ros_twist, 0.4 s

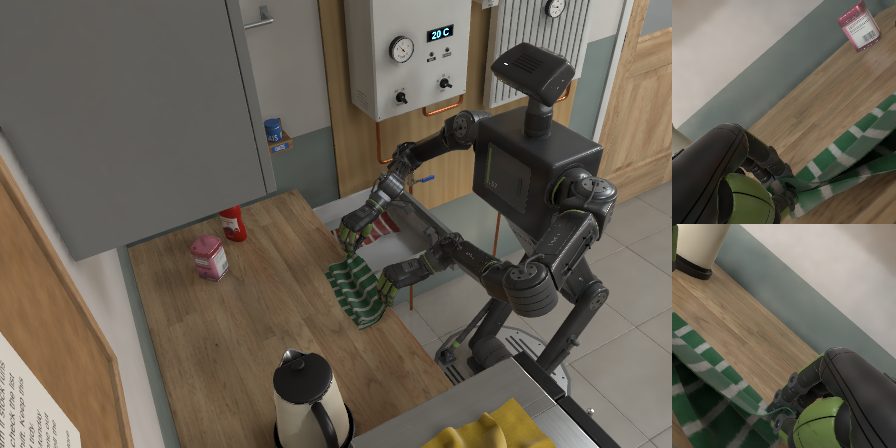R 484 -184 974, 43 11 -90, 87 22 44, 0, tips 16 47 122, 22 55 126, 3 52 124, -12 49 122, -28 51 109. L 486 18 970, 42 -10 -90, -88 21 -43, 0, tips 16 -46 122, 21 -58 126, 4 -54 124, -13 -50 122, -27 -52 110. Base. Camera 939 875 2002, -28 -73 -62, -90 43 -9

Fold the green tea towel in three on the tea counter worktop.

right_twist: {linear: {x: 0.002, y: -0.002, z: -0.013}, angular: {x: 0.00, y: 0.02, z: 0.00}}
right_gripper: {position: 0.000}
right_thumb: {thumb_x: 0.000, thumb_y: 0.000, thumb_z: 0.000}
right_index: {index_x: 0.000, index_y: 0.000, index_z: 0.000}
right_middle: {middle_x: 0.000, middle_y: 0.000, middle_z: 0.000}
right_ring: {ring_x: 0.000, ring_y: 0.000, ring_z: 0.000}
right_little: {little_x: 0.000, little_y: 0.000, little_z: 0.000}
left_twist: {linear: {x: -0.007, y: -0.001, z: -0.028}, angular: {x: -0.04, y: -0.20, z: 0.00}}
left_gripper: {position: 0.000}
left_thumb: {thumb_x: 0.000, thumb_y: 0.000, thumb_z: 0.000}
left_index: {index_x: 0.000, index_y: 0.000, index_z: 0.000}
left_middle: {middle_x: 0.000, middle_y: 0.000, middle_z: 0.000}
left_ring: {ring_x: 0.000, ring_y: 0.000, ring_z: 0.000}
left_little: {little_x: 0.000, little_y: 0.000, little_z: 0.000}
cmd_vel: {linear: {x: 0.000, y: 0.000}, angular: {z: 0.000}}
